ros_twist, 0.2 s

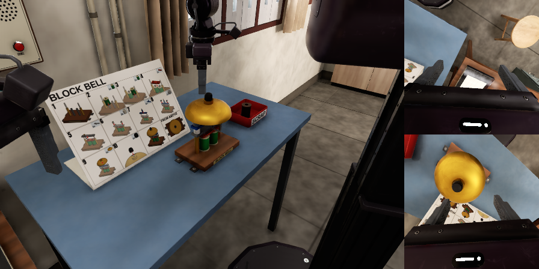R 388 -105 1090, 0 0 -100, -27 96 0, 86. L 450 440 1158, 0 0 -100, 0 100 0, 110. Base. Camera 180 572 1382, 25 -79 -56, -96 -29 0

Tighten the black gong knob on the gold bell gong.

right_twist: {linear: {x: 0.053, y: 0.212, z: 0.010}, angular: {x: -0.01, y: 0.04, z: -0.02}}
right_gripper: {position: 0.100}
left_twist: {linear: {x: 0.003, y: 0.004, z: -0.002}, angular: {x: 0.00, y: 0.00, z: 0.00}}
left_gripper: {position: 0.110}
cmd_vel: {linear: {x: 0.000, y: 0.000}, angular: {z: 0.00}}
